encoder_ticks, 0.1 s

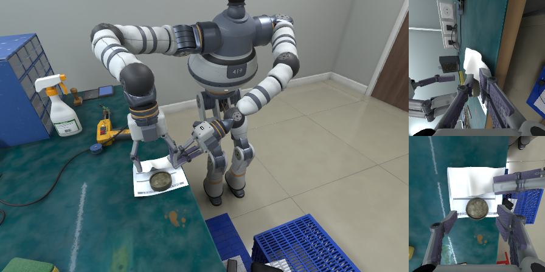R joints 139 64 53 85 -77 -80 18, 446 -425 75, 4 0 -100, 4 100 0, 80. L joints 97 -23 64 53 -130 5 131, 395 -367 23, 13 -93 -34, -5 33 -94, 13. Torso joints 395. Camera 910 -444 480, -76 26 -59, 35 94 -4
3635,2777,2654,3018,1169,1140,2258,80,3149,1788,2777,2653,573,2108,3543,13,395

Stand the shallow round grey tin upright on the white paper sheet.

3615,2761,2652,3000,1173,1164,2250,83,3150,1787,2774,2651,573,2109,3544,13,395
